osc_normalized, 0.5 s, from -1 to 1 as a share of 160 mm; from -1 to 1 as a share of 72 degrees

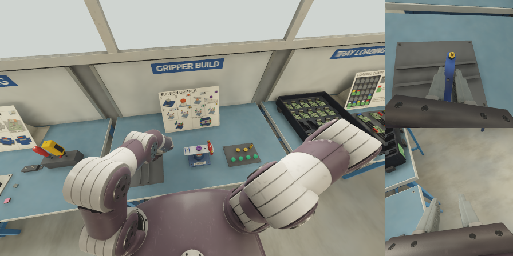R 106 -523 198, -14 -65 -75, -98 21 0, 39. L 439 204 100, 18 64 -74, 97 -26 1, 19. Base. Camera 15 -13 886, 60 -9 -80, -15 -99 0

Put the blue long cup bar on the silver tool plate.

[0.000, 0.000, 0.000, 0.000, 0.000, 0.000, 0.17, 0.006, -0.397, 0.118, 0.002, -0.001, -0.271, 1.00, 0.000, 0.000, 0.000]
